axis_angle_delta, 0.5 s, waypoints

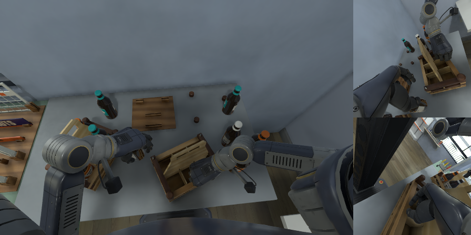R 210 -105 87, 9 5 -99, -36 93 1, 0, tips 15 36 124, 16 58 125, 6 44 74, -9 40 67, -21 39 59. L 282 95 235, 0 0 -100, -59 80 0, 40, tips 15 -19 124, 24 -74 125, 7 -74 125, -10 -40 66, -22 -39 59. Base. Head -6 60. Camera 96 -7 773, 50 -5 -87, -10 -99 0

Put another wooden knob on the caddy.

right position: 0.0 -0.3 -0.9; rotation: -0.81 -0.11 -0.58 0.6; gripper: 0.7; thumb: 0.2 -0.2 0.1; index: -0.2 0.8 0.2; middle: 0.0 0.0 -0.1; ring: 0.0 0.0 -0.1; little: 0.0 0.0 0.0
left position: 8.1 -3.1 -0.8; rotation: 0.08 0.05 -1.00 4.5; thumb: 0.0 0.0 0.0; index: 0.0 0.0 0.0; middle: 0.0 0.0 0.0; ring: 0.0 0.0 0.0; little: 0.0 0.0 0.0
base: 0.0 0.0 0.0
head: -0.1 0.0
